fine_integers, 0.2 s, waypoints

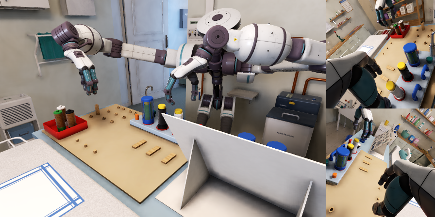R 790 -435 231, 0 0 -100, 47 88 0, 55, tips 21 21 153, 30 96 155, 6 95 155. L 714 -33 207, 0 0 -100, -65 76 0, 74, tips 22 -11 154, 30 -105 155, 6 -105 154. Base. Camera 1444 192 479, -85 -36 -38, -38 92 -2
79028,-43476,23065,7655,30461,70,5461,2117,2058,15313,3031,9577,15469,596,9540,15463,71384,-3266,20678,10825,-29453,57,7384,2162,-1085,15354,3007,-10493,15451,570,-10525,15414,0,0,0

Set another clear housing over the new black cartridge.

79080,-43497,23129,7656,30460,69,5474,2128,1973,15314,3029,9582,15466,599,9492,15457,72618,599,20717,12035,-28973,4,7394,2178,-1046,15354,3003,-10516,15451,573,-10547,15418,1,1,1
